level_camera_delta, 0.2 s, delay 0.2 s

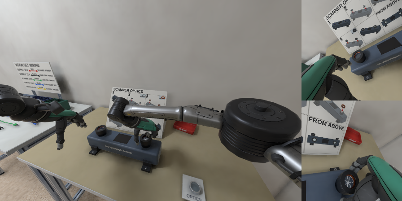R -27 352 361, 0 100 0, 84 0 54, 71, tips 15 4 124, 23 90 126, 6 90 125, -9 40 66, -21 39 60. L -315 282 316, 0 100 0, -10 0 -100, 96, tips 15 12 123, 21 -106 124, 4 -106 125, -13 -107 122, -28 -104 102. Base. Camera 476, -1 40 92, 100 1 0

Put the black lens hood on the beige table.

R500501499500510500501t500500500i500500500m500501500r500500500l501500499 L500500500 B500500500
